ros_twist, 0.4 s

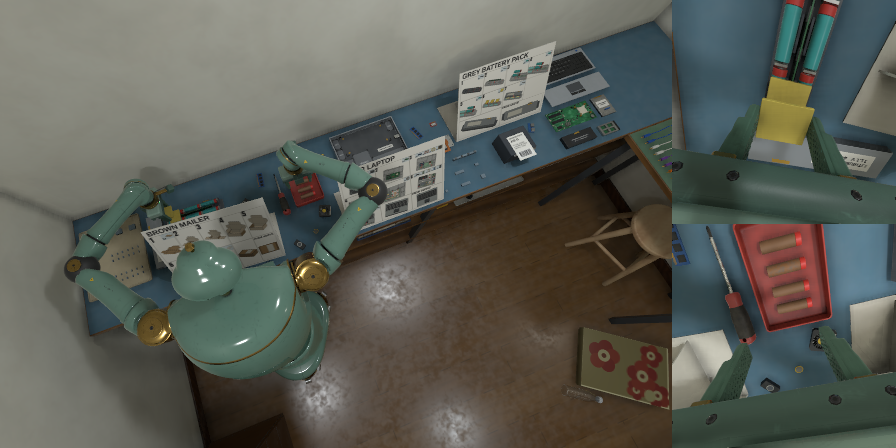R 465 -304 162, 0 0 -100, 0 -100 0, 73. L 566 232 77, 0 0 -100, -100 1 0, 50. Base. Camera -105 -274 1354, 29 -8 -95, -34 -94 -2

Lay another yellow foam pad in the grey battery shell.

right_twist: {linear: {x: 0.000, y: 0.000, z: 0.000}, angular: {x: 0.00, y: 0.00, z: 0.00}}
right_gripper: {position: 0.073}
left_twist: {linear: {x: -0.007, y: -0.156, z: -0.012}, angular: {x: 0.00, y: 0.00, z: -0.01}}
left_gripper: {position: 0.047}
cmd_vel: {linear: {x: 0.000, y: 0.000}, angular: {z: 0.000}}
